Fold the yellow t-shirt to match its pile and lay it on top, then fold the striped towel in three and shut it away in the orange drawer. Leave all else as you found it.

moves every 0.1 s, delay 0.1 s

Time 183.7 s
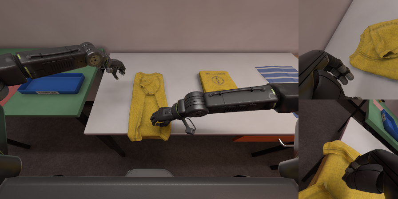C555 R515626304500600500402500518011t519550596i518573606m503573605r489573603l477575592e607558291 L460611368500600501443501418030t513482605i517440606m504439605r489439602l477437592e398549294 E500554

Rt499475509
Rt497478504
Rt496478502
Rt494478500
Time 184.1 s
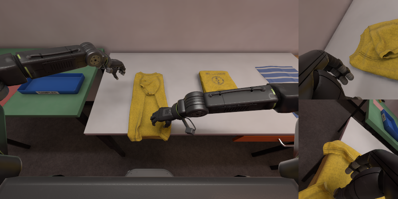C555 R515626304500600500402500518040t517521605i518573606m503573605r489573603l477575592e607558291 L460611368500600501443501418030t513482605i517440606m504439605r489439602l477437592e398549294 E500554

hold
hold
hold
hold
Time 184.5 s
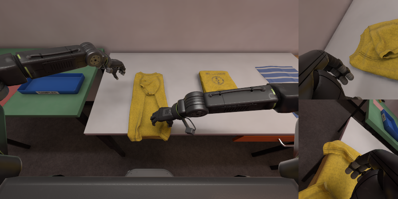C555 R515626304500600500402500518055t512506605i518573606m503573605r489573603l477575592e607558291 L460611368500600501443501418030t513482605i517440606m504439605r489439602l477437592e398549294 E500554

R500507498t500503500i500496500m500495500r500495500l500496500
R500514498
R500520497i500496500m500495500l500496500
R501521497t500503500i500495500m500496500r500497500l500497500
R501521497
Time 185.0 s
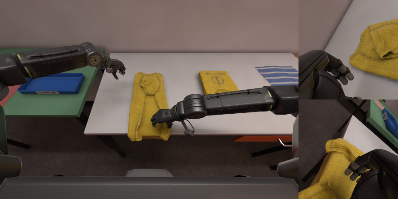C555 R515631304500600500402500518047t513509605i518569606m504568605r489568603l477570592e607562291 L460611368500600501443501418030t513482605i517440606m504439605r489439602l477437592e399549294 E500554

R501520497t500503500
R501514497t500500499
Rt501510498i500494499m500496499r500493500l500493500
Rt500501500i500500499m499500500r500499500l500499500
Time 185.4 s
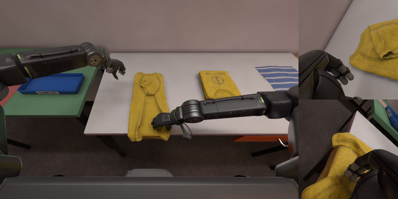C555 R515638303500600500402500518042t513511605i518566606m504566605r489567603l477568592e606566291 L460611368500600501443501418030t513482605i517440606m504439605r489439602l477437592e398549294 E500554

Rt500506500i500496500m500498500r500496499l500497500
Rt500509499i500494500m500497500r500495499l500495500
Rt500508499i500495500
Rt501508498i500494499m500495499r500494500l500494500
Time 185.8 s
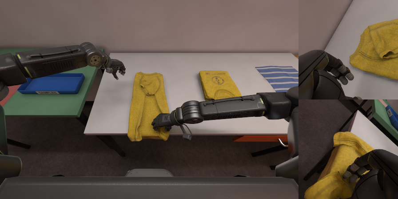C555 R515638303500600500402500518029t513520604i518559605m503562605r489560602l477562592e606566291 L460611368500600501443501418030t513482605i517440606m504439605r489439602l477437592e399549294 E500554

Rt501512497i500492498m500494499r500495500l500495500
Rt501513497i499492498m500494499
Ri499493499m500495500r500496500l500497500
Rt500507498i500495499m500496499r500496500l500496500
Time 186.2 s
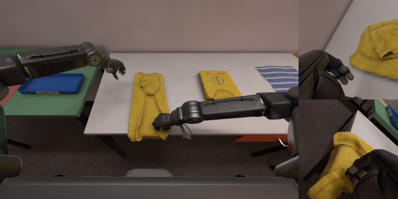C555 R515638303500600500402500518009t514532601i517551603m503556604r489555602l477556592e606566291 L460611368500600501443500418030t513482605i517440606m504439605r489439602l477437592e398549294 E500554

Rt500505499i500496500m500496500r500496500
Rt500504499i500496499m500496499r500496500l500496500
Rt500504499m500497500
Rt500506499i500495499m500497500r500497500l500496500
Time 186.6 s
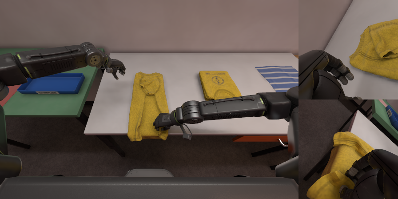C555 R515638303500600500402500518002t514535601i517548603m503551603r489550602l477552592e606566291 L460611368500600501443501418030t513482605i517440606m504439605r489439602l477437592e398549294 E500554

Rt500506498m500497500
Ri500494499r500497500
Rt500507497i500492498m500496499r500497500l500498499
hold
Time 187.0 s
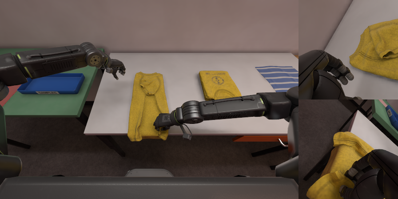C555 R515638303500600500402500518001t514535601i517548604m503549604r489547602l477548592e606566291 L460611368500600501443501418030t513482605i517440606m504439605r489439602l477437592e398549294 E500554

Rt501508497r500498500l500498500
Rt500509497i499492497m500496499
Rl500498500
Rt500510496r500499500
Ri500491497m501496499r500498500
hold
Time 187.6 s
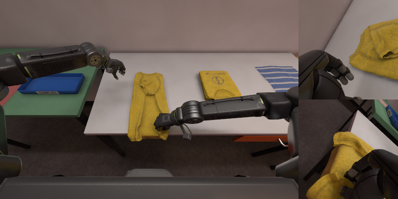C555 R515638303500600500402500518000t514535602i518548605m503548605r489544602l476545592e606566291 L460611368500600501443501418030t513482605i517440606m504439605r489439602l477437592e399549294 E500554

hold
Rt500511496i499491497m500496498l501499500
R500497499m500495498
R499492498
R499488498i499490496r500499500l500499500
R499488497t501512495
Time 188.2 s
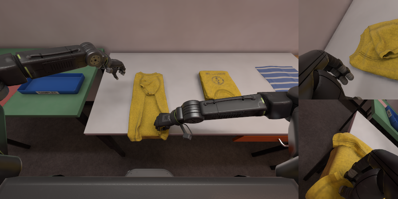C555 R515636303500600500402500518000t514535603i517548605m503547605r489543602l477544592e607565290 L460611368500600501443500418030t513482605i517440606m504439605r489439602l477437592e398549294 E500554

R499491495
R499495492
R498499489
R497502485
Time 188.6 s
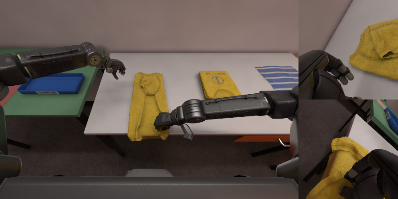C555 R515634301500600500402500518000t514535603i517548605m503547605r489542602l477544592e607564290 L460611368500600501443501418030t513482605i517440606m504439605r489439602l477437592e399549294 E500554

R497503484
R498502489
hold
hold
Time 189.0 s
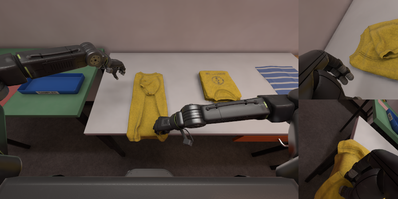C555 R514634297500600500402500518000t514535602i517548605m503547605r489542602l477544592e607567289 L460611368500600501443501418030t513482605i517440606m504439605r489439602l477437592e398549294 E500554

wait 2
Rt501510496i500491497m500497498r500501500l500501500
Rt500500499i501499499m500503500r500508501l499507501
Rt499488501i501509500m500510500r500516501l500512501
Rt499483502i501513500m500513500r500517500l500515500
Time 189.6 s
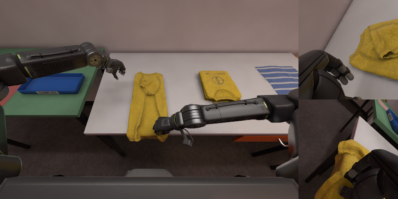C555 R514634297500600500402500518004t514533602i517549605m503551605r489549603l476550592e607567289 L460611368500600501443501418030t513482605i517440606m504439605r489439602l477437592e398549294 E500554

Rt499484502i500513500
Rt500491501i500506500l501507499
Rt500497500l500504500
Rl500503500
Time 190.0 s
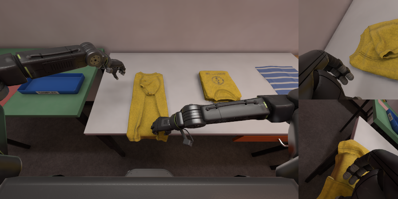C555 R514634297500600500402500518030t513518604i518561605m503561605r489561602l477562592e607567289 L460611368500600501443501418030t513482605i517440606m504439605r489439602l477437592e399549294 E500554

hold
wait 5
R500491499
R500482499
R500476500
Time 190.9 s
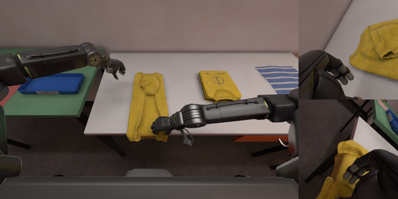C555 R514632297500600500402500518030t513518604i518560605m503561605r489561602l477563592e608565289 L460611368500600501443500418030t513482605i517440606m504439605r489439602l477437592e398549294 E500554

R500476500
R500478501e502483502
R500480501e501484502
R502482505500503500500
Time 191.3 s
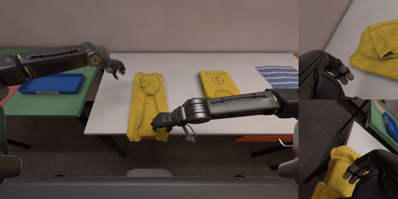C555 R514624298500600500402500518030t513518604i518560605m503561605r489561602l477563592e608560290 L460611368500600501443501418030t513482605i517440606m504439605r489439602l477437592e399549294 E500554

R505484511500505500500
R509485521500507500500
R512486531500508500500
R515486540500508500500
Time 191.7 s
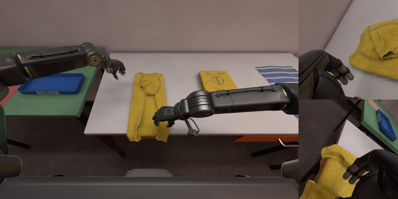C555 R516619304500600500403500525030t513518604i518560605m503561605r489561602l477563592e610556288 L460612368500600501443501418030t513482605i517440606m504439605r489439602l477437592e399549295 E500554

R517486547500509500500
R518487553500508500500
R518488556501508500500e497489505
R517489559501508500500
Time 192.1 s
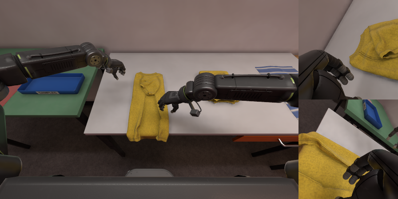C555 R522614323500600499406500534030t513518604i518560605m503561605r489561602l477563592e611552288 L460612368500600501443501418030t513482605i517440606m504439605r489439602l477437592e398550294 E500554

R516491559501509500500
R513494557501509500500
R509496554501508499500 L501499499500501500500
R505498551501510499500 L502500501500503500500
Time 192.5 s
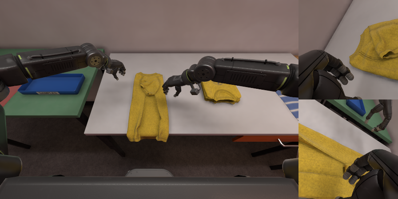C555 R527612343500600500410500544030t513518604i518560605m503561605r489561602l477563592e607552292 L461612368500600501443500418030t513482605i517440606m504439605r489439602l477437592e398550294 E500554

R502500549501511500500e478501520 L504501505500506500500
R500502548501512500500e476501520 L507503510500507500500
R500504548501512500500e474503520 L511504515500508500500
R501506548501513499500 L514507520500508500500
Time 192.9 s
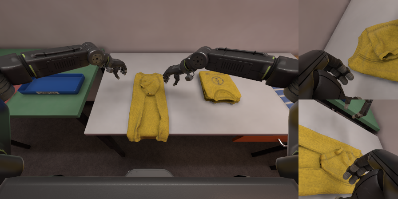C555 R528612361500600499417500556030t513518604i518560605m503561605r489561602l477563592e599552298 L463613371500600500437500423030t513482605i517440606m504439605r489439602l477437592e402551297 E500554

R501508548501513499500 L517508524500508500500
R501510548501513500500 L519509526500508500500
R500511545501512500500 L519509525500507500500
R500508531 L513506517501505500500
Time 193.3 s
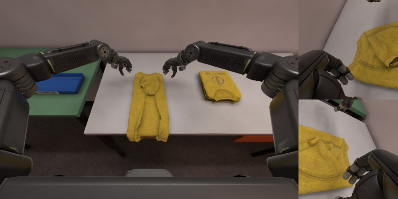C555 R528615378500600499426501568030t513518604i518560605m503561605r489561602l477563592e588555305 L469616380500600499429499429030t513482605i517440606m504439605r489439602l477437592e413556303 E500554

L507502508
hold
hold
L500499498
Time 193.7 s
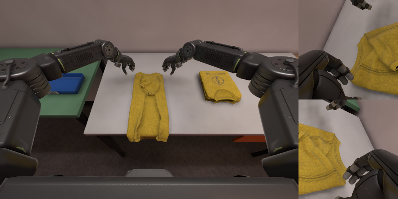C555 R528616382500600500428500570030t513518604i518560605m503561605r489561602l477563592e585556306 L471616383500600500428500431030t513482605i517440606m504439605r489439602l477437592e415558305 E500554

R499500501500501500500t500497500i500504500m500503500r500504500l500504500 L501500501500499500500t500502500i500498500m500498500r500498500l500498500
R495498508500505500500t500491500i500509500m500509500r500509500l500509500 L506498509500495500500t500508500i500492500m500493500r500493500l500493500
R490496516500510500500t500487500i500514500m500513500r500513500l501511500 L512496517500491500500t500513500i500487500m500488500r500488500l500487500
R487495521501513500500e471496512 L516494522500487500500t500512500i500488500m500489500r500488500
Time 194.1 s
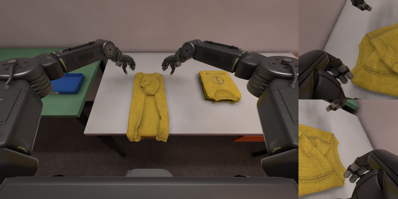C555 R526616385500600499432500574046t513511604i518569605m503569605r489569603l477572592e582556307 L472616386500600500431500427043t513488605i517433606m504433605r489432602l476430592e419558306 E500554

R486495523501514499500i500506500e467496511 L517495524501486500500
R486495524501514499500t500497500l500502499e463498511 L517495525501485500500m500497500
R486495523501515500500e462500510 L517495525501486501500
R486495523501515500500 L518494525501486500500
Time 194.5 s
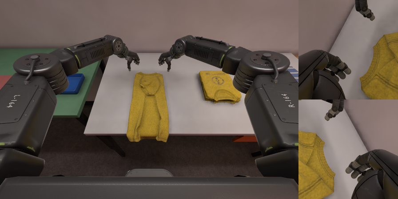C555 R522615394500600499446501584058t513504604i518575605m503574605r489574602l478574592e571555311 L478615395500600500445500417057t513496605i517425606m504426605r489425602l477424591e432557310 E500554

R487495522501514500500 L518495523501486500500
R491497515 L513497515501490500500
R495498506501505500500
hold
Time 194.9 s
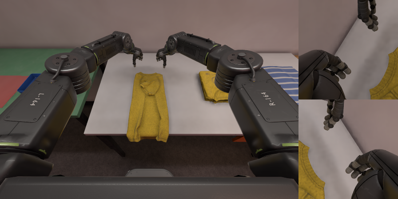C555 R518614400500600500457500590058t513504604i518575605m503574605r489574602l478573592e560557312 L483614402500600500455500411058t513496605i517425606m504426605r489425602l477424591e446559312 E500554

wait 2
R500499498
hold
L499498497
L499498495
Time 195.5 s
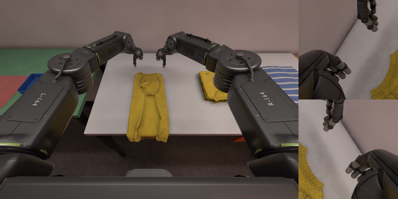C555 R518614400500600500457500590058t513504604i518575605m503574605r489574602l478573592e560556312 L483614402500600500456500410058t513496605i517425606m504426605r489425602l477424591e446559312 E500554

hold
hold
hold
hold
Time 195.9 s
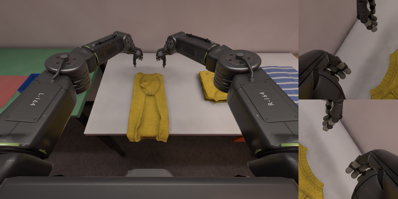C555 R518614400500600500457500590058t513504604i518575605m503574605r489574602l478573592e560556312 L483614401500600501456500410058t513496605i517425606m504426605r489425602l477424591e444558312 E500554

R500501497 L500500497
R500506497e495509501 L500506497e505508501
R500515497e494517501 L500515497e506516501
R500522498e494524501 L500522497e507522500
R500522498e494524500 L500522498e506523500
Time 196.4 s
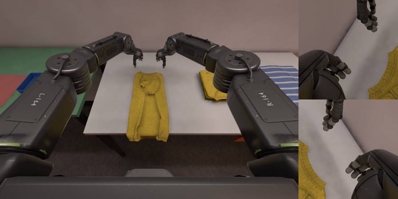C555 R518616400500600500457500590058t513504604i518575605m503574605r489574602l478573592e559557313 L483616401500600501456500410058t513496605i517425606m504426605r489425602l477424591e445559312 E500554

R500520498e495523500 L500520498e505523500
R500519497e496523500 L500519497e504523501
R500519497e496523500 L500519496e503522501
R501519497e496523500 L500519497e504522500
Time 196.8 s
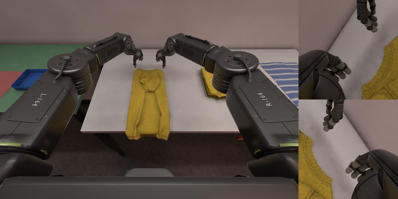C555 R518616400500600500457500590058t513504604i518575605m503574605r489574602l478573592e559558312 L483616401500600501456500410058t513496605i517425606m504426605r489425602l477424591e445559312 E500554

R501518498e495522500 L500518497e504521501
R501516498e496520500 L500516497e503520501
R500511498e497517501 L500511497e501517500
hold
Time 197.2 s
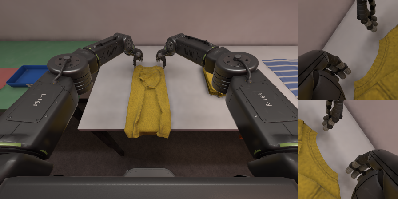C555 R518615400500600500457500590058t513504604i518575605m503574605r489574602l478573592e559557312 L483615401500600501456500410058t513496605i517425606m504426605r489425602l477424591e445559312 E500554

R500500497
hold
hold
hold
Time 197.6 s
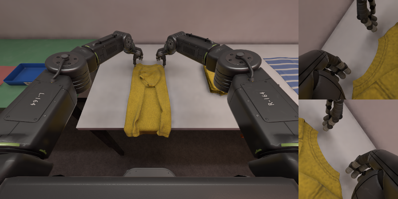C555 R518614400500600500457500590058t513504604i518575605m503574605r489574602l478573592e560556313 L483614401500600501456500410058t513496605i517425606m504426605r489425602l477424591e445558312 E500554

R500504498 L499503498
R499507498 L499508498
R499510498 L499511497
R500511498 L499512497
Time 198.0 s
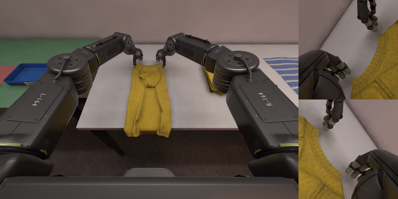C555 R518616400500600500457500590058t513504604i518575605m503574605r489574602l478573592e559558312 L483616402500600501456500410058t513496605i517425606m504426605r489425602l477424591e446560312 E500554

R500511498 L498511497
R499510497 L498510497
R499506497 L499506497
L499503497
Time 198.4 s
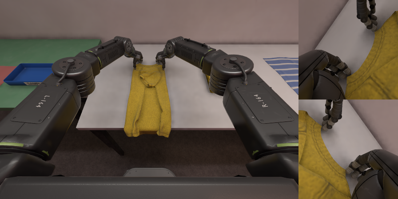C555 R517620400500600500457500590058t513504604i518575605m503574605r489574602l478573592e558560312 L482620402500600501456500410058t513496605i517425606m504426605r489425602l477424591e447562312 E500554

R500501498
Lt500496500i500501500m500502500r500505500l500504500
Lt500489500i500505500m500504500r500506500l500505500
L500501498t500483499i500508500m500505500l500504500
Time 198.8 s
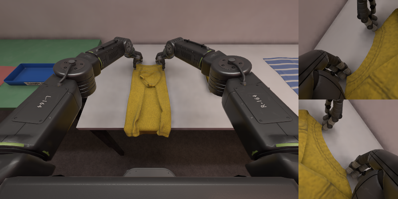C555 R517620401500600500457500590058t512504604i518575605m503574605r489574602l478573592e557561313 L482620402500600500456500410054t513494605i517427606m504427605r489428602l477429593e447562312 E500554

R500500498500500500500 Lt500487499i500506499r500503500l500501499
Lt500492499i500504499m500505499r500505500l500502498
Rt501500501 Li500504499m500506499r500508500l499505498
Li500503500m500506500r500508500l499506498
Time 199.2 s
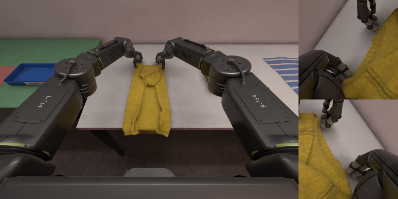C555 R517620400500600500457500590058t512504604i518575605m503574605r489574602l478573592e557561313 L482620402500600500456500410037t513483604i517434605m504434605r489434602l478435593e448562312 E500554

Lt500499500
R501500498t501503500i500495500m500495500r500496500l499498500 Lt500495499i500503500m500503500r500504500l500503500
R502501496l499497500 L499501496t501487498i500507499m500505499
R502501495i500495500m500495500r500495500l499498499 L498500494t502481495i500510498m500507498r500502500l500502500
